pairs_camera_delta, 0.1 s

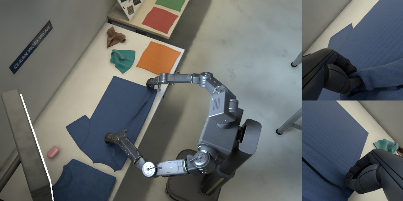R -7 -94 2122, -3 49 87, -92 -35 17, 0, tips 12 34 104, 17 47 105, 3 47 105, -10 41 102, -23 42 92. L -272 270 1900, -3 48 87, 88 43 -21, 0, tips 14 -35 103, 19 -47 105, 3 -45 104, -11 -42 102, -23 -43 92. Base. Camera 2641, 3 -49 -87

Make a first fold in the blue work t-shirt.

R: position x=-1 y=+0 z=+4 rotation rx=+0.1 ry=+0.0 rz=+0.1 thumb thumb_x=+3 thumb_y=+19 thumb_z=-8 index index_x=+0 index_y=-13 index_z=-6 middle middle_x=+0 middle_y=-6 middle_z=-3 ring ring_x=+0 ring_y=+1 ring_z=+0 little little_x=+0 little_y=+0 little_z=+0 | L: position x=-4 y=+3 z=+9 rotation rx=+0.0 ry=-0.3 rz=+0.1 thumb thumb_x=+2 thumb_y=-16 thumb_z=-8 index index_x=-2 index_y=+11 index_z=-4 middle middle_x=+1 middle_y=+3 middle_z=-2 ring ring_x=+0 ring_y=+0 ring_z=+0 | base forward=+0 left=+0 turn_left=+0.0
